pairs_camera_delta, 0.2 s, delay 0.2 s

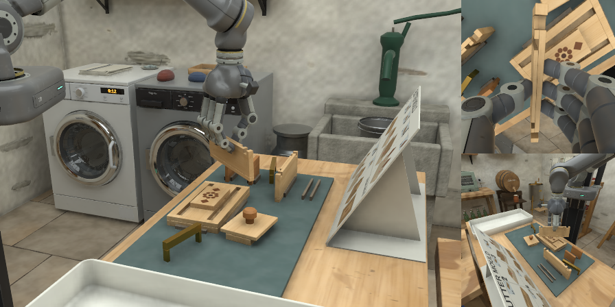R -4 -33 1130, -1 94 33, -87 15 -47, 6, tips 0 -17 175, 30 12 178, 0 12 178, -30 12 178. Base. Camera 502, -1 -95 -32

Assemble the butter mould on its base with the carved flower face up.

position x=-50 y=+8 z=-14 rotation rx=-0.4 ry=+28.5 rz=+12.1 grip=-6 thumb thumb_x=+0 thumb_y=+17 thumb_z=-8 index index_x=+0 index_y=-8 index_z=-3 middle middle_x=+0 middle_y=-8 middle_z=-3 ring ring_x=+0 ring_y=-9 ring_z=-3 | base forward=+0 left=+0 turn_left=+0.0
